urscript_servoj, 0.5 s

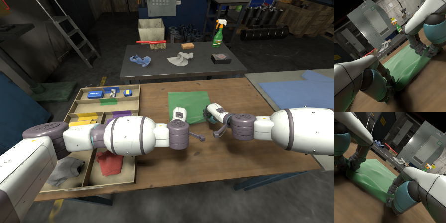R joints 98 73 -110 129 -3 -49 89, 610 -280 827, 32 0 -95, 93 17 32, 0, tips 23 51 151, 29 73 155, 6 69 153. L joints 82 24 -92 120 0 -90 84, 602 -110 826, 32 0 -95, -93 17 -32, 0, tips 21 -46 154, 35 -64 155, 5 -66 155. Torso joints 456. Base. Head -6 50. Camera 204 -7 1409, 63 -6 -77, -10 -100 0
servoj([1.7139, 1.2795, -1.9146, 2.2523, -0.0486, -0.8551, 1.5556]) # right
rq_move(255) # right
set_thumb([0.023, 0.051, 0.151]) # right
set_index([0.029, 0.073, 0.155]) # right
set_middle([0.006, 0.069, 0.153]) # right
servoj([1.4256, 0.4190, -1.6024, 2.0930, -0.0017, -1.5721, 1.4623]) # left
rq_move(255) # left
set_thumb([0.021, -0.046, 0.154]) # left
set_index([0.035, -0.064, 0.155]) # left
set_middle([0.005, -0.066, 0.155]) # left
set_torso([0.456])
set_base([0.000, 0.000, 0.0000])
set_head([-0.0991, 0.8808])

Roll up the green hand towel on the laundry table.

servoj([1.7568, 1.2805, -1.9157, 2.2445, 0.0731, -0.8395, 1.4820]) # right
set_thumb([0.025, 0.071, 0.143]) # right
set_index([0.029, 0.054, 0.147]) # right
set_middle([0.006, 0.064, 0.151]) # right
servoj([1.4375, 0.4209, -1.5708, 2.0892, 0.0739, -1.5622, 1.4345]) # left
set_thumb([0.025, -0.077, 0.141]) # left
set_index([0.029, -0.046, 0.147]) # left
set_middle([0.007, -0.055, 0.149]) # left
